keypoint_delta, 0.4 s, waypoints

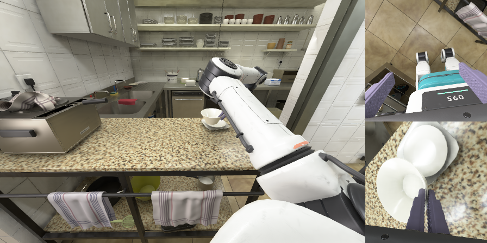R 220 292 624, -35 88 31, 64 47 -61, 6. L -193 67 -1, 0 100 0, 70 0 71, 128. Camera 408, 0 46 89, 100 0 0

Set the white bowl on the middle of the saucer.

R528524551522500518509496520 L500500500500500499500500499
